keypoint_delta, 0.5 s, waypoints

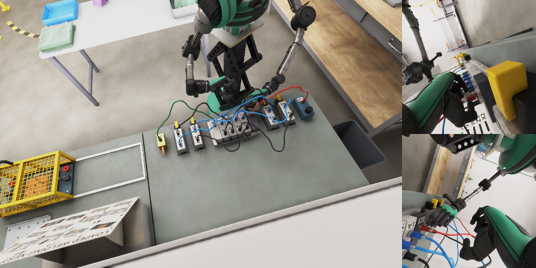R 97 780 622, 82 32 -47, 54 -16 83, 22, tips 17 21 107, 17 72 108, 6 44 74, -10 40 66, -21 39 59. L 197 911 582, -22 36 -91, 97 0 -24, 13, tips 18 -27 106, 17 -67 108, 7 -43 74, -10 -41 66, -21 -39 59. Base. Camera 992, -8 89 45, 100 9 0

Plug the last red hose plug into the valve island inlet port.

R500500500497501496502499504t500500500i501500500m500501500r500500500l500500500 L498501488496501502505501500t500500500m500500500r500500500l500500500 B500500500
